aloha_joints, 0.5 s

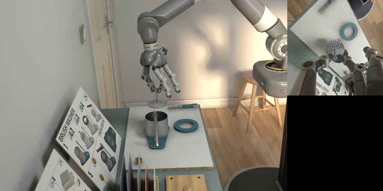R joints 5 35 23 82 -32 80 -140, 650 131 1030, -7 6 -100, -72 69 9, 9, tips 0 -18 175, 30 95 176, 0 15 178, -30 94 176. Torso joints 755. Camera 715 1599 1668, -1 -91 -42, -100 4 -6
[0.082, 0.617, 0.397, 1.433, -0.565, 1.400, -2.450, 0.06, 0.000, -0.018, 0.175, 0.030, 0.095, 0.176, 0.000, 0.015, 0.178, -0.030, 0.094, 0.176, 0.755]

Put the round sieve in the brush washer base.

[0.013, 0.708, 0.421, 1.332, -0.572, 1.438, -2.452, 0.00, 0.000, -0.004, 0.170, 0.030, 0.095, 0.177, 0.000, -0.007, 0.168, -0.030, 0.094, 0.176, 0.755]
